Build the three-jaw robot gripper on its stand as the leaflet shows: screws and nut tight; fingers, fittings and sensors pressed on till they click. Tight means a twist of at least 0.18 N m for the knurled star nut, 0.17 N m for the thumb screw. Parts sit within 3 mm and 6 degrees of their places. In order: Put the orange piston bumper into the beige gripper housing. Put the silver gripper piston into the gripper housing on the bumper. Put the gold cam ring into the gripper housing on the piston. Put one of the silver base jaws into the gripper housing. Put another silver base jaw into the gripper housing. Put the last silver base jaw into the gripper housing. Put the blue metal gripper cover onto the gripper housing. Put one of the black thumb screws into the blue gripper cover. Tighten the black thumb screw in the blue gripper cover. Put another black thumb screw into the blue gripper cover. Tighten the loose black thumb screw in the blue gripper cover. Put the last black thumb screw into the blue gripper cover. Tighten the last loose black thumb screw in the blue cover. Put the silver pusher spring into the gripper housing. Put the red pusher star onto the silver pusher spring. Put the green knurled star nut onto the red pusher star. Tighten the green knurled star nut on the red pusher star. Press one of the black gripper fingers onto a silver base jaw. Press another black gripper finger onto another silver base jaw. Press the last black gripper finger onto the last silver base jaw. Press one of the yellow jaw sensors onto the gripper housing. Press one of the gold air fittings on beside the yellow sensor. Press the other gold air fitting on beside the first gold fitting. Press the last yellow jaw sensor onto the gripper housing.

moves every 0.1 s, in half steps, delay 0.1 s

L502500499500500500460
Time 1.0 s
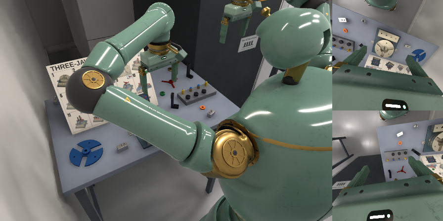C542 R566586455500600500419500442110e636553456 L495602396500600501419500441110e463561332

R512510504500506500500 L512512509500500500460
R531524510500514500500 L528534524500500500460
R548538517500522500500 L545552544500500500474
R555544519500530500500 L558562556
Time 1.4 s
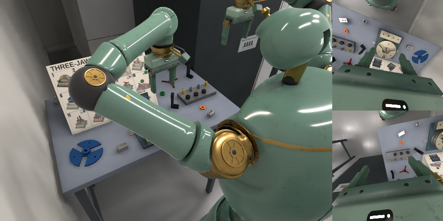C542 R570590457500600500415500447110e639555457 L499607399500600500419500441052e463562335

R555546519500534500500 L564564560
R555546519500534500500 L564564562
R555546519500534500500 L565562564
R555546519500534500500 L567562563
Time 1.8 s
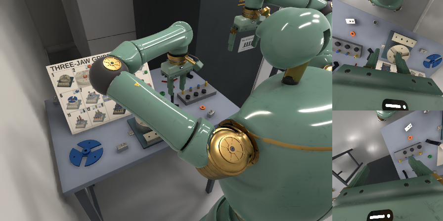C542 R582600461499600500405499470110e651564459 L512621412500600500419500441044e467566352

R555544519500534500500 L567560565e541538585
R555544517499534498500 L567560565503500501500
R548538515499526498500 L567560565
R536530513500516500500 L567560565
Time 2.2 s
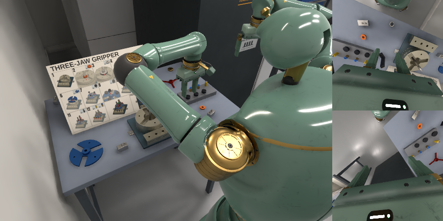C542 R594610465500600500400500494110e663573458 L526634426499600500419499441044e476573371

R524518507500508500500 L565562564
R509508501500504500500 L564566560
L555572555
L545576544
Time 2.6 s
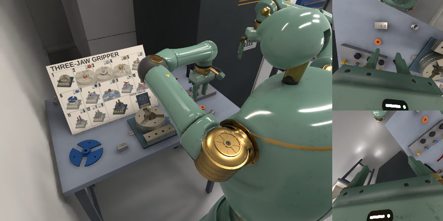C542 R598613466499600500400499500110e668577456 L540648439499600500419499441044e490582385

L529570528
L514556514
L501536504
L500516500
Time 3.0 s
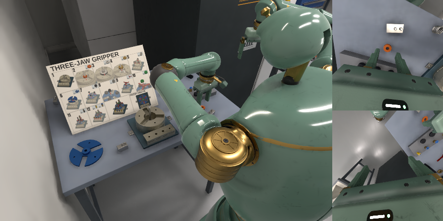C542 R598613467500600500400500500110e667577456 L545661445500600500419500441044e498592392

R502498499
L500498500
hold
hold
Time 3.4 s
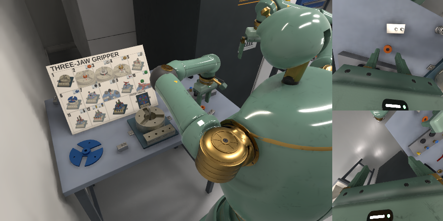C542 R598613467499600500400499500110e668577456 L545663445500600501419500441044e498593392

hold
L499498498
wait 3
L501508497
L505518496
L505524496
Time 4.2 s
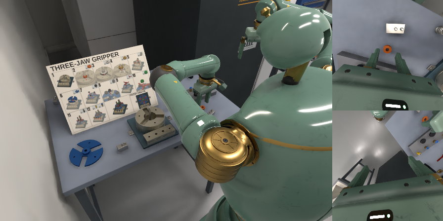C542 R598613467500600500400500500110e668577456 L545664445500600501419500441044e497594392

L502524499
L500518500
L499512498
L499508498
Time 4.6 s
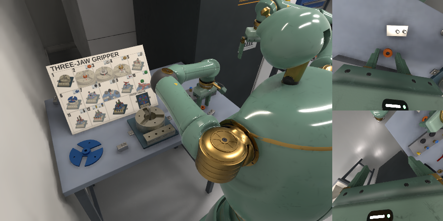C542 R598613467500600500400500500110e668577456 L546668445500600501419500441044e498597392

hold
hold
hold
L500498500500500500460
L500498500500500500460
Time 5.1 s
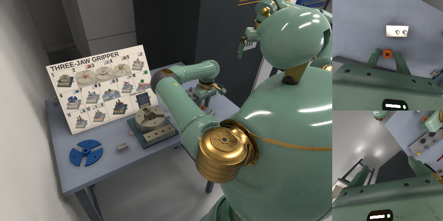C542 R598613467500600500400500500110e668577456 L546669445500600501419500441044e498598392

L502498499500500500471
hold
L499494498
L499486498
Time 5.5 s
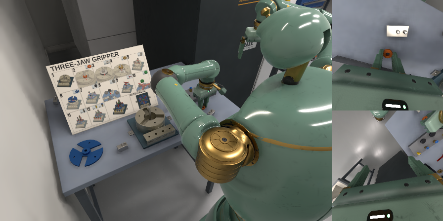C542 R598613467500600500400500500110e668577456 L546669445500600500419500441024e498597392

L500476500
L500468500
L499462498
L499460498
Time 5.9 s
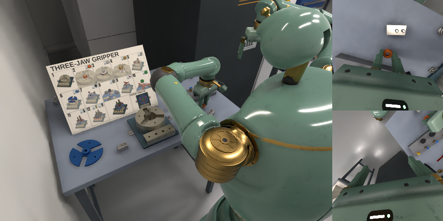C542 R598613467500600500400500500110e668577456 L546664445500600501419500441024e498595392

L502468499
hold
hold
hold
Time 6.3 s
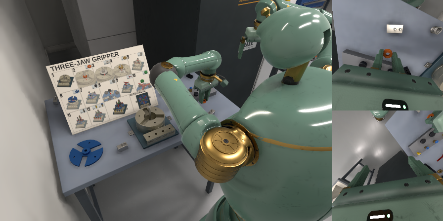C542 R598613467500600500400500500110e668577456 L546658445500600501419500441024e498591391

hold
L484478491
L466456482
L446446472
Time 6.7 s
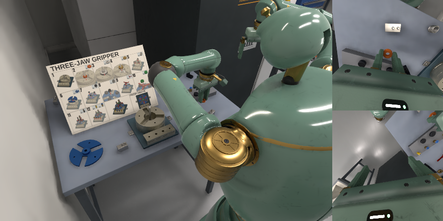C542 R598613467499600500400499500110e668577456 L544656444500600501419500441024e496590391

L431448465
L422450459
L420450458
L418450459e442478442
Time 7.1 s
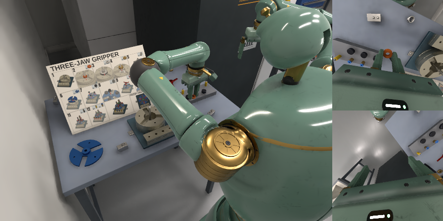C542 R598613467499600500400499500110e668577456 L529645436500600501419501441024e484582382

L418452459
L417454457
L419456456
L417458457
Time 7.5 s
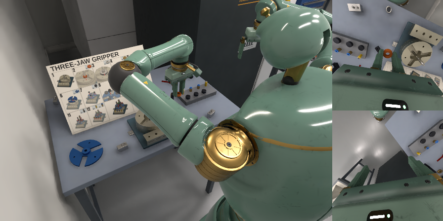C542 R598613467499600500400499500110e668577456 L511635428500600501419501441024e472577368

L415462458
L413470456497500499500
L413480456
L423508461
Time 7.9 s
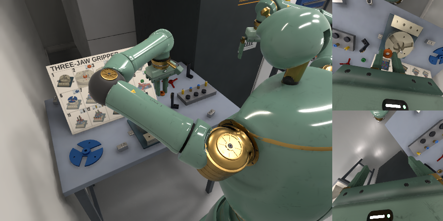C542 R598613467499600500400499500110e668577456 L493627419500600501419501441024e464575354

L441534470
L466544482
L489538493
L499524498
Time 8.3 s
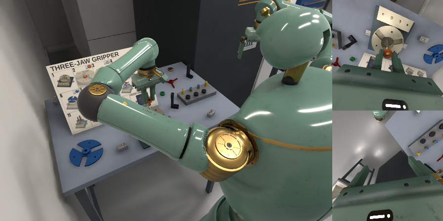C542 R598613467500600500400500500110e668577456 L482634414500600500419500441024e459579345

hold
hold
hold
L500504500
L501508502
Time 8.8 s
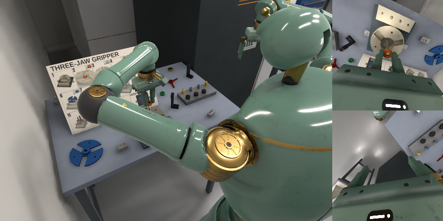C542 R598613467500600500400500500110e668577456 L482636414500600500419500441024e458581345

L501510502
L502510499
L502512499
L502516499
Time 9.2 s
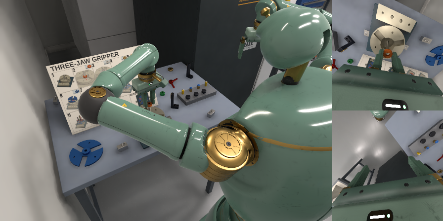C542 R598613467500600500400500500110e668577456 L482638414500600500419500441024e458582345

L500526500
L499536498
L501544497e496530501
L501548497e496534501
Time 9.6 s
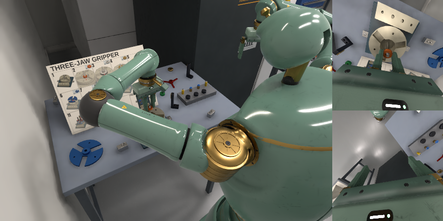C542 R598613467500600500400500500110e668577456 L482644414500600500419500441024e458586346

L500548500e496534501
L500546500
L501538497
L501526497
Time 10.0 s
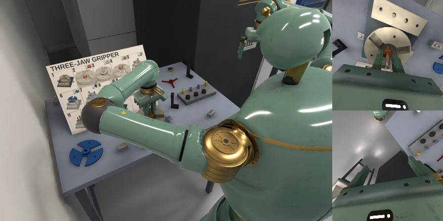C542 R598613467500600500400500500110e668577456 L482654415500600500419500441024e457593346

L501518497
L500512500
hold
L502502499
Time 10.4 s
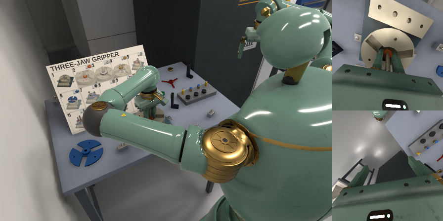C542 R598613467500600500400500500110e668577456 L482659414500600501419500441024e457595347

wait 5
L502498499
hold
hold
L502498499500500500515
L502498499500500500505
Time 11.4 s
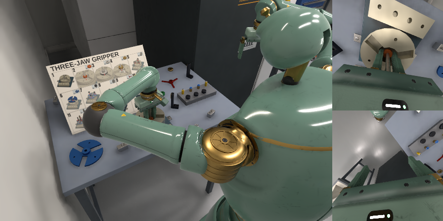C542 R598613467500600500400500500110e668577456 L483659414500600500419500441024e457595347

hold
hold
hold
hold
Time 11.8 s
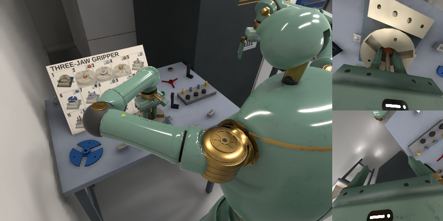C542 R598613467500600500400500500110e668577456 L483659414500600501419500441029e457595347

hold
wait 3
L502470499
L502438499
L501412502
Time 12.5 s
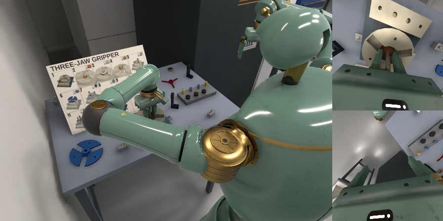C542 R598613467500600500400500500110e668577456 L483655414500600500419500441029e457594347

L499400509
L495406527
L490420550
R500500500 L487448570
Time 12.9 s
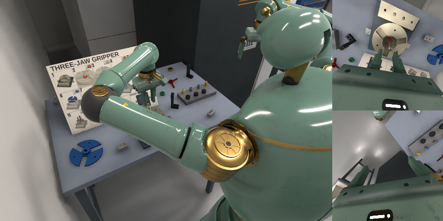C542 R598613466500600500400500500110e668577456 L482636418500600501419500441029e459583348

L485474577
L485490567
L489496548
L495500523
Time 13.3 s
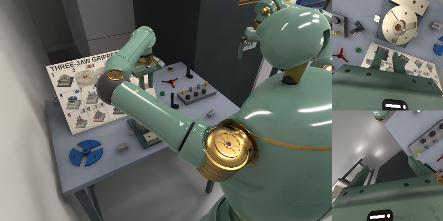C542 R598613467500600500400500500110e668577456 L479630433501600500419500441029e466580360

L498500507
hold
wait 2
B502500502
B504501505
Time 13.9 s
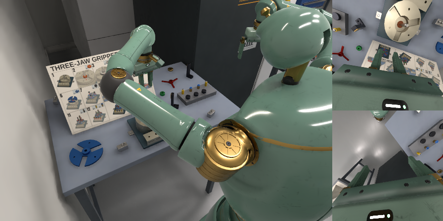C542 R598613467500600500400500500110e668577456 L479630435500600500419500441029e467580363

B507501508
B510501512
B513502516
B515503518
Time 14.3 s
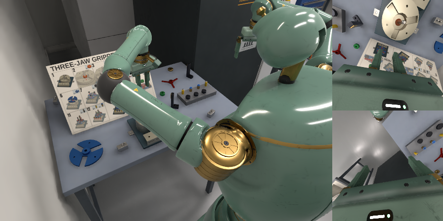C542 R593613469499600500400499498110e663577460 L475630434500600500420500439029e465580362

B517503521
B520503524
B522503526
B523504527
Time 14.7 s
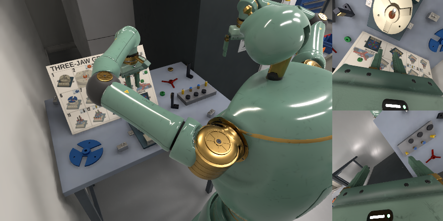C542 R580613473499600500400499492110e650577469 L464630432500600500424500435029e458580359

B523504528
B524504529
B525504530
B525504529
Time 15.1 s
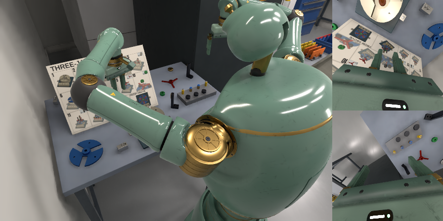C542 R561613479500600500401500483110e631577481 L449630428500600500430500429029e450580355

B524504529
B523504528
B522503526
B520503524
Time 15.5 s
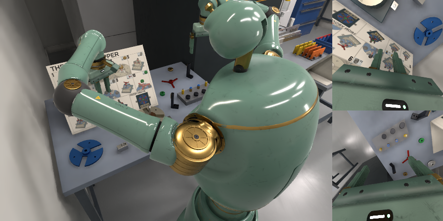C542 R541613483500600500403500475110e611577491 L434630423500600500436500423029e441580350

B518503522
B516503519
B514502516
B511501513
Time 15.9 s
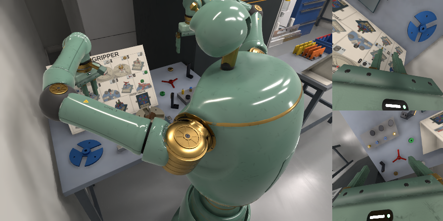C542 R526613485500600500405500469110e596577497 L423630418500600500442500419029e435580346

B508501510
B505501506
hold
hold
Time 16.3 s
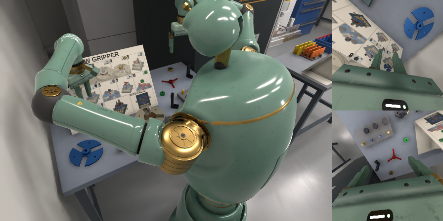C542 R519613486500600500406500466110e588577500 L418630415500600500444500417029e432580343

hold
R474500511500502500460
R445500524500504500460
R421500534500508500460
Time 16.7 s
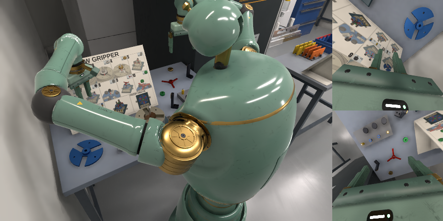C542 R517613486500600500406499466095e586576500 L418630415500600500444500417029e432580343

R408500541500512500469
R405502542500512500500
R403502543503512501500
R403504543503514501500
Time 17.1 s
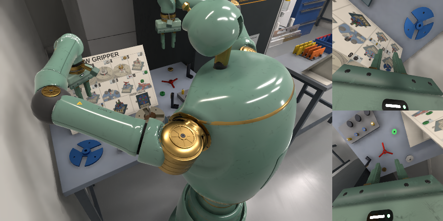C542 R499614495501600499404500473039e570572500 L418630415500600500444500417029e432580343

R403506545501514502500
R403510545501512502500
R405516542503512503500
R410532538503512503500
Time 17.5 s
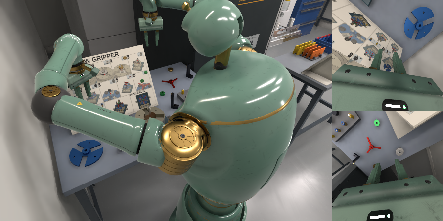C542 R479615504501600499402501482039e549571495 L418630415500600500444500417029e432580343

R421550534501512502500
R449574524501508502500
R476594510
R493604505503502503500
